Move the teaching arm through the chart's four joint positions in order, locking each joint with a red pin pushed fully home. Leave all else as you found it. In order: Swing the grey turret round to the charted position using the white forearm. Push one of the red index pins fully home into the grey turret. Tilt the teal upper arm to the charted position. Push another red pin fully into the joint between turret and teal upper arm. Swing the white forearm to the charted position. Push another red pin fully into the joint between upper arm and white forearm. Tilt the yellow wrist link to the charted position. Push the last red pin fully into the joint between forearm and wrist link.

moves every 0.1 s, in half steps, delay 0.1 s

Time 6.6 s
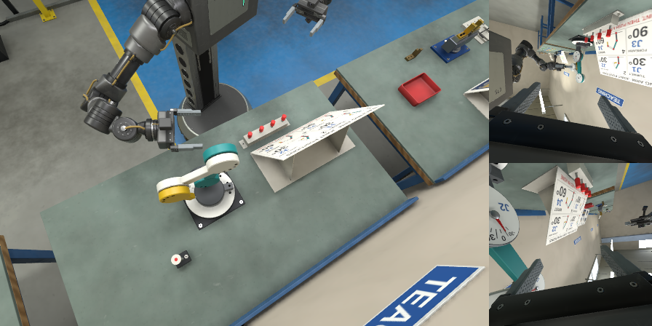C569 R474677346599510511488502599110e376704382 L558674456443512419581491442110e607688571

hold
B502500495
B508500484
B516500468
R499502496 B523499452
L501502492 B529498439
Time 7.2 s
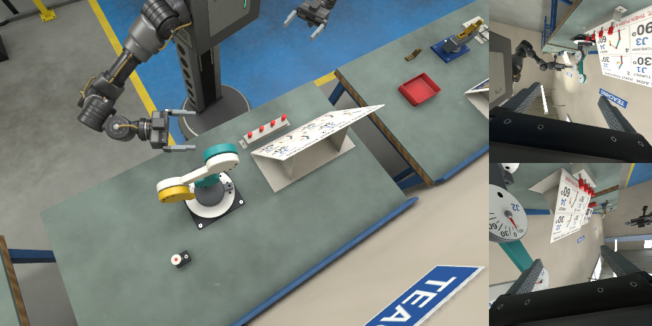C569 R465677342599510503497503600110e370704386 L558674445436511424576491435110e617688555

R497502496 B533498432
B535498429
B535498429
B533498432
B529498441
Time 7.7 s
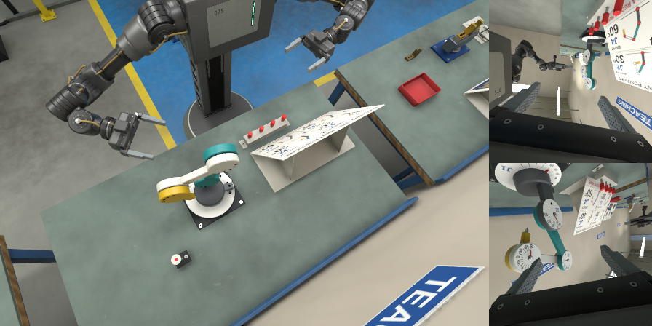C569 R437677334597510478522502598110e357704401 L553674410419511443557491418110e638688502

B523499452
B516499467
R503498504 B508500484
R505498503 L503498506
hold
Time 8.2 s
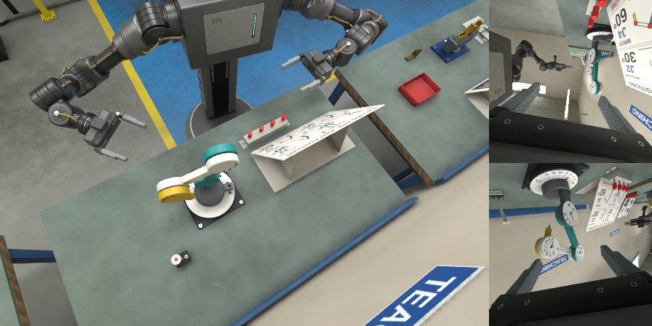C569 R426677332594510468532502595110e353704408 L548674396413512451548491413110e643688479

hold
L500500500
hold
hold
hold
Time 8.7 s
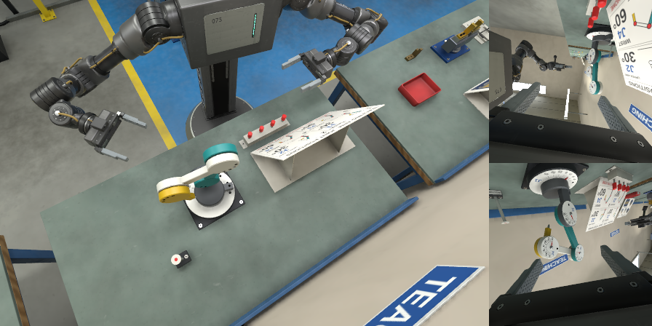C569 R426677332594510468532502595110e353704408 L549674397413512451548491413110e643688480

R519498479525510492500 L494508487527502514460
R536498458550520482500 L487518472551504526460
R544496446563526476500 L484522462566504532460
R540498449562526472500 L484522462568504530460
R536494458560528468500 L481522469567502526460
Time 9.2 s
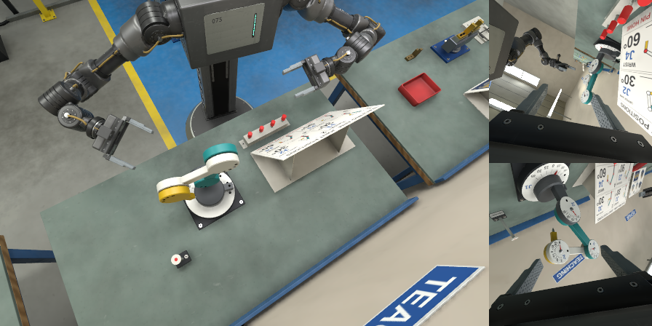C569 R434677323590511458543462582110e356705401 L546678390410512459543536417070e640693469

R532494462557528465500 L479522471568500522470
R531494463557526461500 L478522473570498519500
R529496463554526457500 L479524473571496515500
R527496465552524455500 L480524475571494513500
R524494470549524454500 L478522479571492511500
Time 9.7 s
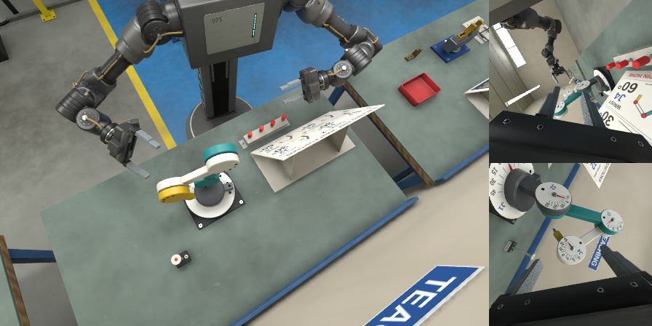C569 R442676314582507443535416541110e362711395 L540684383408519466533584457040e637695455

R520492474547522454500 L477524481570488507500
R519494477543520455500 L477524483572486505500
R515494479536516458500 L477524483571482503500
R512498484529512465500e533528489 L477524485571478501500
R507496491517508479500 L477524485569474499500
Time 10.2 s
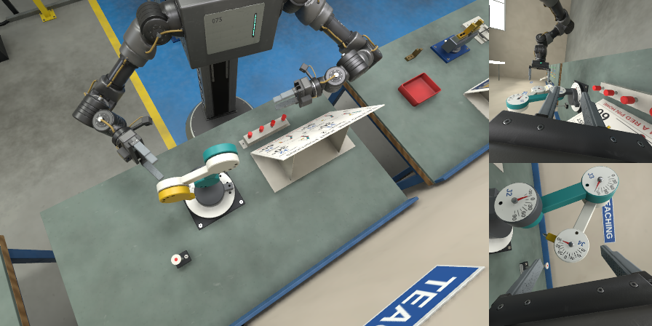C569 R446674308573500432503400503110e371718391 L534690378411534471529594519040e633693442

L478526487566472498500
L478526487564468498500
R498500502500500500500 L480526487564466496500
L479526485562462496500
R500500500 L479526485560458495500
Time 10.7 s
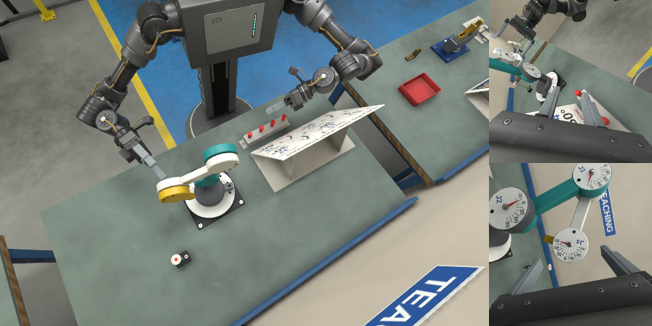C569 R447674308572500431500400500110e372719391 L529697375420552471516566574040e627688429

L480528487558454495500
L482526489554452493500e471464448
L482526489550448494500e476448451
L482526489548444494500e476428449
L482528489544442495500e472426450
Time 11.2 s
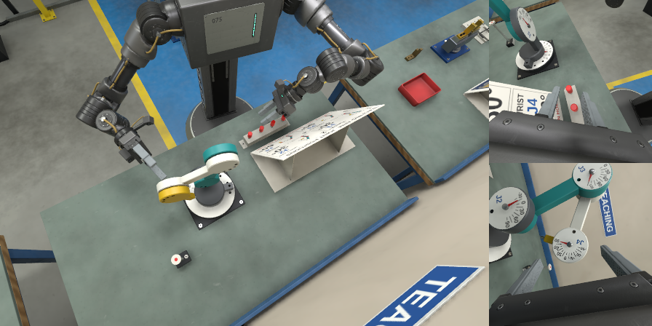C569 R447674308572500431500400500110e372718391 L524704371436570468479524595040e621677415

L484526488538442494500e464422449
R500500500 L484522490530442495500e460428452
L487520492524446496500e459434456
L487518494518452499500e458438462
L489514496514458500500e456438466
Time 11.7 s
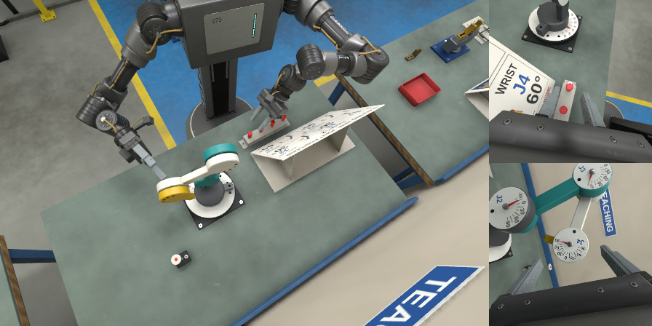C569 R447674308572500431500400500110e372719390 L520710369455580461436503577040e611659404

L493508497508474501500e470458478
L498502500504490499500
L502500500
L502500502500500500500
hold
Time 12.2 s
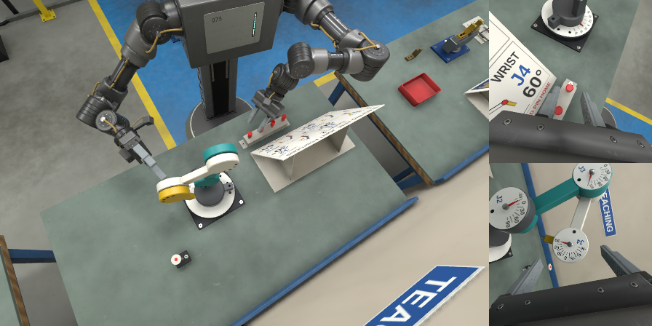C569 R447674308572500431500400500110e372718391 L519711368460582459428500569040e607654401

L500500500
R511500490 L497508496
R530500471 L493522491
R545500454 L490536487
R551500449500498500500 L488540486
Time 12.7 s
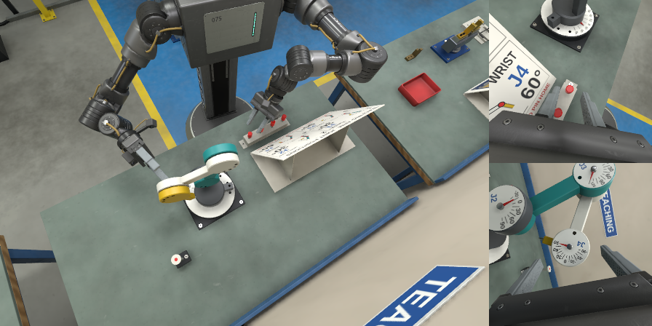C569 R452674303572500431500400500110e376718385 L518715367460582459428500569040e606658400

R546500458 L488538486
R532500471 L486538488
R518500485500500500460 L489530492498500500460
R507498493500500500460
R502498498500500500460 L500502500500500500500
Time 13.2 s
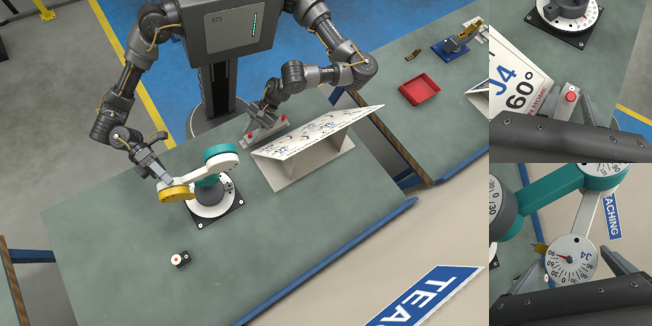C569 R459674296573500432500400500093e383718378 L515723364460582458428500569034e603665399

R500500500500500500460
R500500502500500500490 L500500500
R500500502500500500490
R505500495500492500490
R512502484500476500500
R520502474500462500500 L500486500
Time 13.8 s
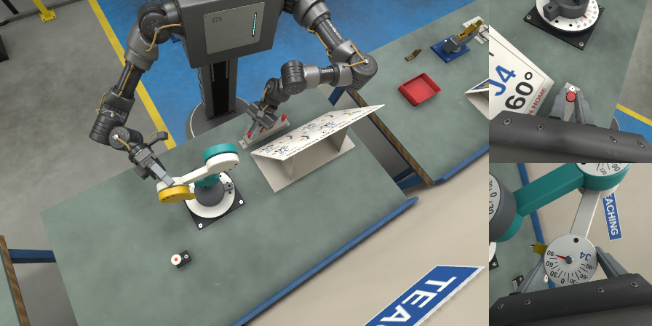C569 R460674295575500434500400500087e383716376 L515723364460582458428500569017e603665399

R524502470502458500500 L502460500
R528502471502458500500 L500438498
R528502473502460502500 L499432496
R531502477502460502500 L483440472500502500500
R533502479500460502500 L459454436498504500500
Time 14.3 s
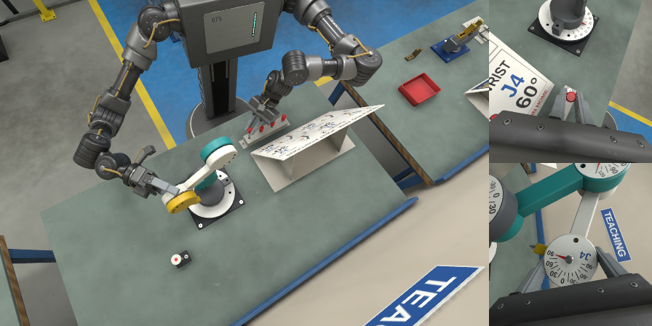C569 R465674289595499468499400500088e386702362 L515711364460582458428500569017e602654398

R535504480500462502500 L437468409498504500500e432474466
R538504484500462502500 L429474396498504500500
R534504486500468502500 L429480396
R531504491500472502500e541402451 L428482394
R523502492500482502500e529424467 L431494400500498500500
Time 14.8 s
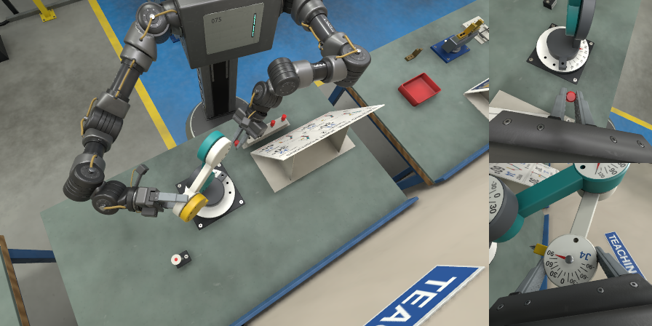C569 R472674286600499500499400500088e396680347 L498703340459582460430501572017e581649389

L439508410500496500500
L457516436500496500500
L481518467
L496514490
L504508499
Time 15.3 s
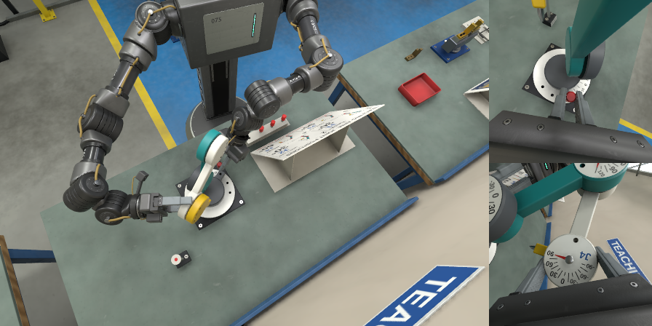C569 R474674285600499506499400500087e397675345 L487706323460582460429500570017e566650385

hold
L502502500
hold
hold
hold
L504500499
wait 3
L504508497500500502500
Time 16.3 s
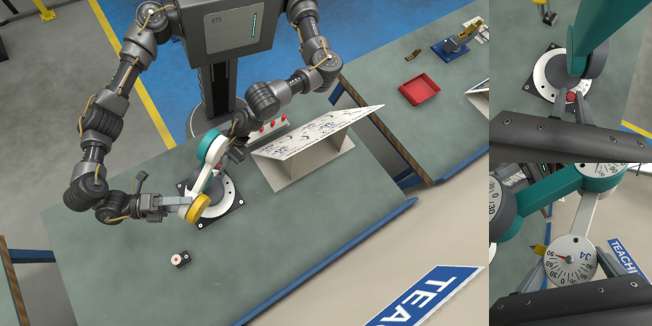C569 R474674285600499506499400500087e397675345 L487706324460582459429500570017e566650385

L503518495
L503522495498500502500
L502522498498500502500
L502524500
L502528500
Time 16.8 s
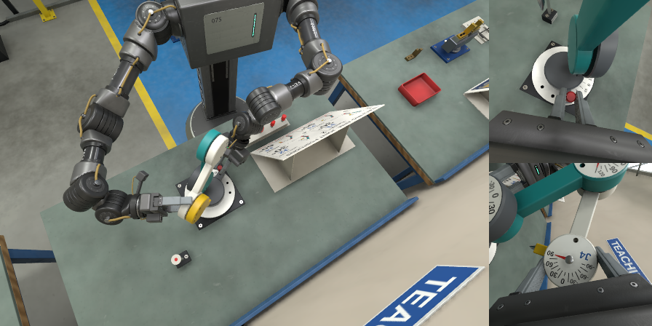C569 R474674285600499506499400500087e397675345 L488712323459581459429499570017e567655385

L502532500
L502536500
L502538500
L502534500
L502530500e502512502
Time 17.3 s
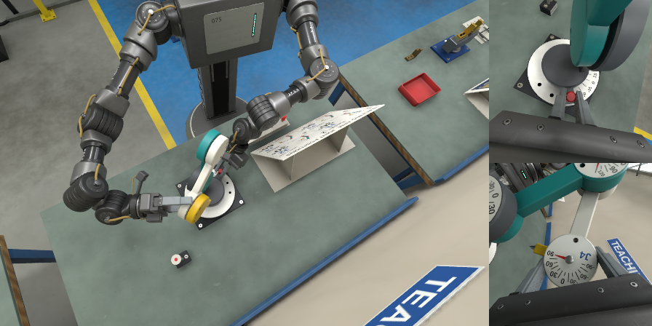C569 R474674285600499506499400500087e397675345 L487720323458581459429499570017e568661385

L504524499
L504514499
hold
hold
R502500500 L502506502
R500498502500500500522 L502502502500500500523
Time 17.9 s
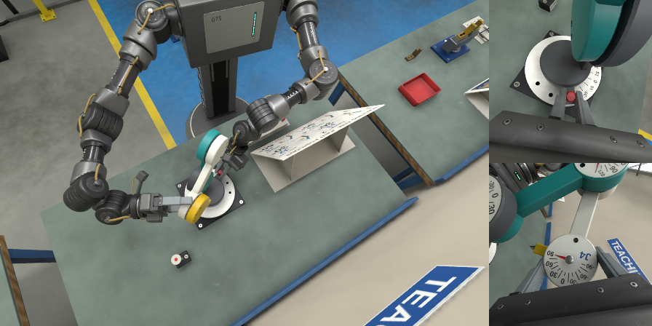C569 R474674285600499506499400500087e397675345 L487722323458581459429499570017e568662385

L502500502
hold
hold
hold
hold
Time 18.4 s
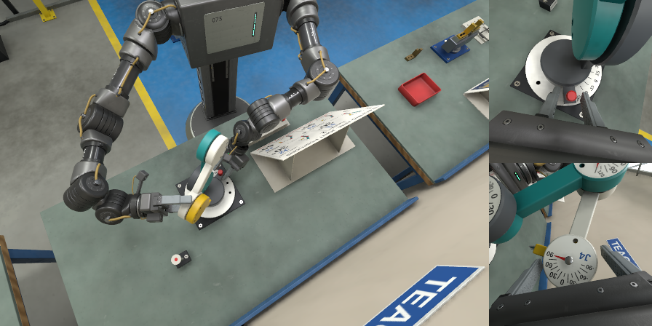C569 R474673285600499506499400500109e397675346 L488722323458581459429499570040e568662385

R494500499e490500504 L502494502
R467500499e471488509 L507468507
R437498500500500500460 L517436516
R425494512506502499460 L529414530502504500500
R437494526512502498460e443514533 L541416540502508500500
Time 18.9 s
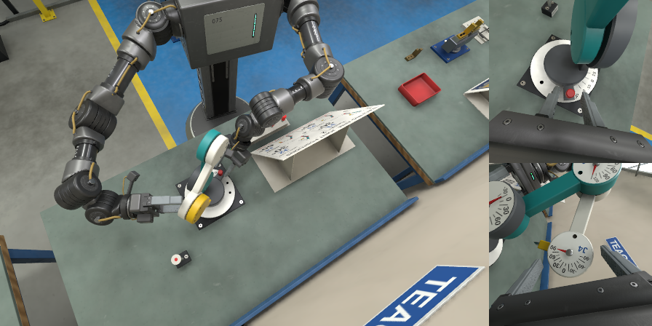C569 R463673285600499505499400498103e390672348 L491711326458581459430499571040e573655386

R469494537520506497460e440556544 L542432538502510500500
R498490541524510496472e453580550 L536450533502510500500
R511488541528512496500e465584550 L531460529502508500500
R511488541528512496500e471572549 L531462529502508500500
R513488546535516490500e476578552 L540450536504508499500
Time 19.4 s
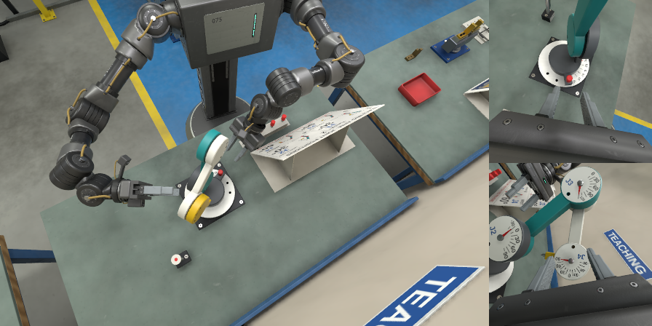C569 R461671295600496496496403477061e378689360 L500698335455581463435498576040e584647390

R519490558548520482500e484598567 L555432550504508497500e553448530
R521500566561522476500 L566416560502508498500e565434540
R519510566566520471500 L574410567501506496500e569416554
R518518562566516467500 L574408567503504495500e566418560
R517522558563514464500 L574410567e563422567
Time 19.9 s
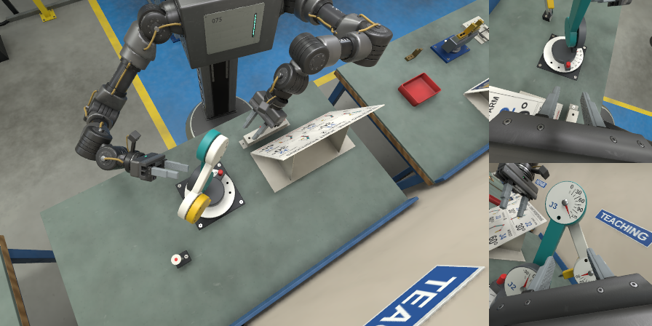C569 R465672311595485474471429436061e378715379 L516677350455583467439499579040e600630401

R514522552559510464500 L573410565e563422577
R512520547555508465500 L575410565500498498500e560428582
R519512533544506471500 L575410567500496498500e555430590
R534500511527504481500 L574410567500492500500e552434597
R551490488513500490500 L571410564498490502500e548448596
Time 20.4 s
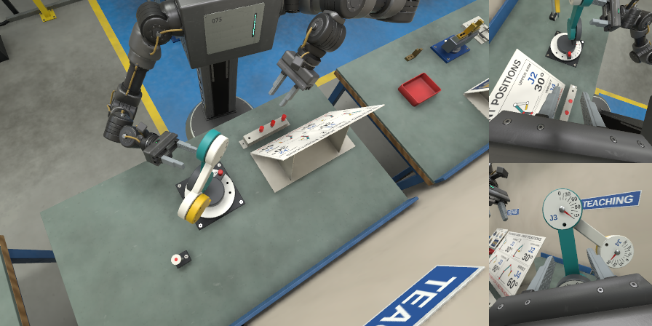C569 R470676320588476458453471417061e387732393 L535654367457583465437500578040e615612423

R561486474 L568416560498488502500e544456596
R558486472 L563424555499488504500e535462596
R545486479 L552432548499488504500e530472584
R526492488500500502460 L536450537499492504500e521486557
R511496494500500500460 L517474518
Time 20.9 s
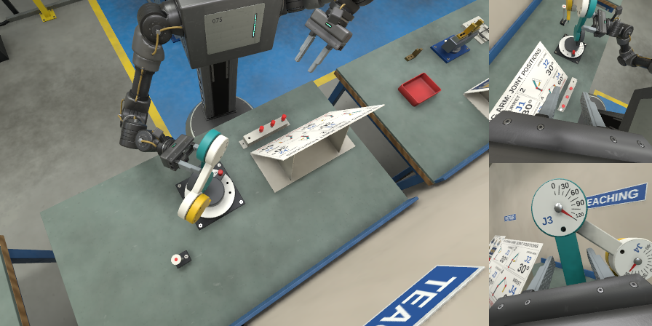C569 R482672315587475458453474416061e398732383 L549636380458581459430499571040e623604445

R502500498500500500460 L505494503500498500500
R500502498500500500460
R498500498500500500460
R500500500500500500490
R500500500500500500490
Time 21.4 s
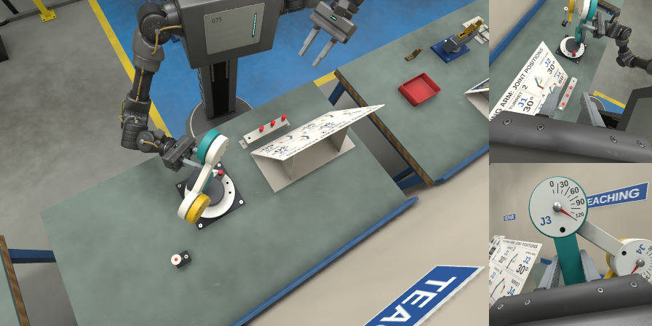C569 R483672315587475458453474416036e398732383 L550635381458581459429499570040e624604446

R500500500500500500490
hold
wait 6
L498500498
hold
hold
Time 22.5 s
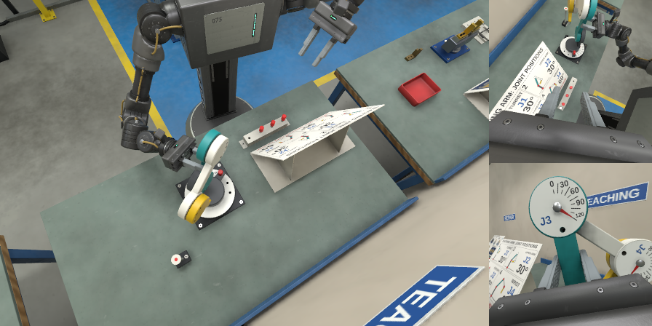C569 R483672315587475458453474416036e398732383 L549635381458581459429499570040e623604445

hold
R492496485515500492500
R483494470528500483500
R475492457539502478500 L500498500
R472494454541502475500
R472498454541502475500
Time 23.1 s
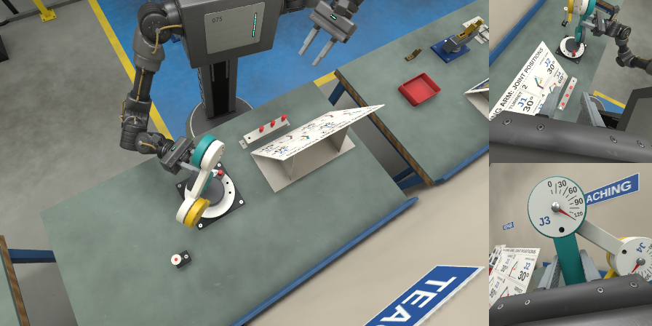C569 R480672310585475454452494413036e399731382 L550635381458581459429499570040e623604446

R472502454539502476500
R472508454539502478500
R472510454539502478500
R473514458537502478500
R475516459535502478500
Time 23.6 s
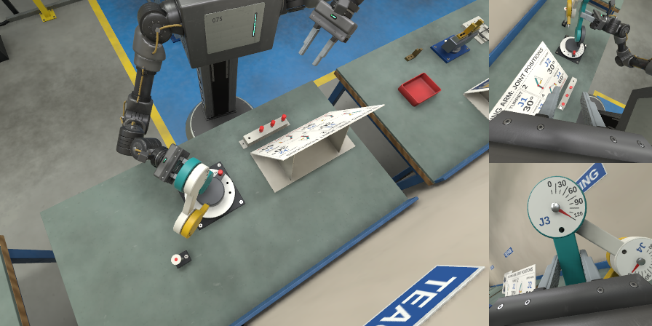C569 R475673300581476446454531417036e401731381 L550635381458581459429499570040e623604446

R478516465529502481500
R483514472524502486500
R487510482517502491500
R492506487
hold
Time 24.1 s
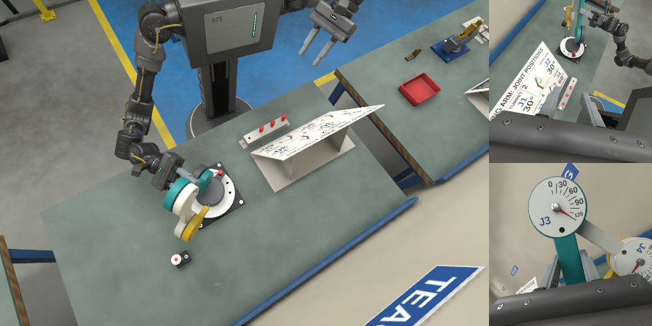C569 R472675295578478442458551425036e402731380 L550635381458581459429499570040e623604445

hold
hold
R497500496502502500500
R500500500500500500525
R500498502
hold
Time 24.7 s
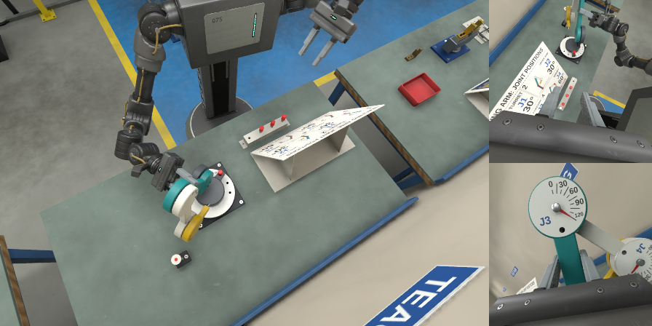C569 R472675295578478442458551425042e402731380 L549635380458581459429499570040e623604445

hold
R497502505
R475508520
R451514538500500502479
R448512553497496507500
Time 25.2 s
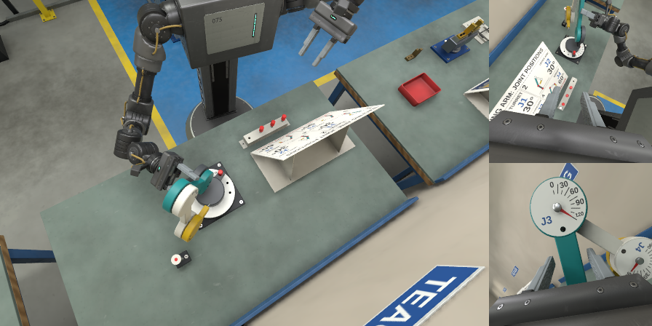C569 R468676298578478441458551425061e397732385 L550635380458581459429499570040e623604445

R465504562494490515500
R508492576487480532500e437464500
R549486589482470550500
R582490592484462551500
R598504592493458548500
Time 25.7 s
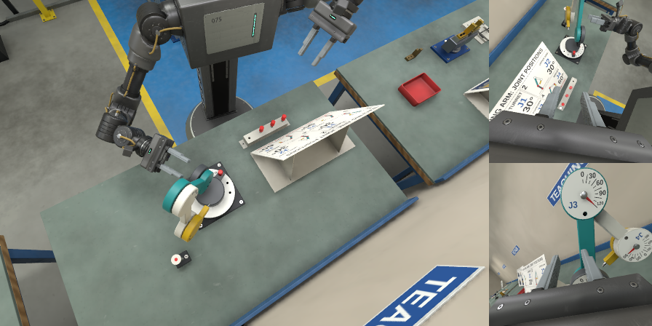C569 R468676316590495456460533415040e382721382 L549635381458581459429499570040e623604445

R605524585502458540500
R604540581510460537500
R601554577516464536500
R599558577518468538500e556442420
R595562578516472540500e552424419
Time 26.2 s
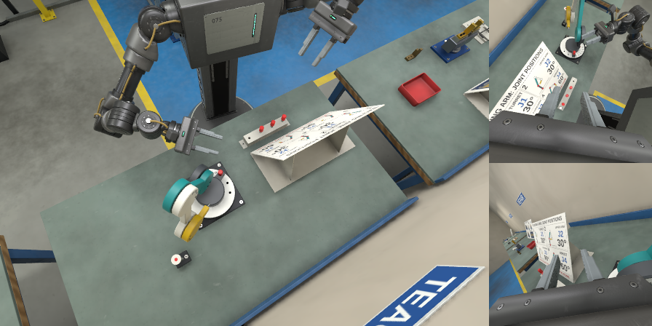C569 R494685338595528489481528406040e391707362 L549635381458581459429499570040e623604445

R590566581511472545500e557406416
R582568584502474548500e578398417
R576566585492476550500e599386419
R568564586482476550500e622380428
R557558580473476549500e639378441
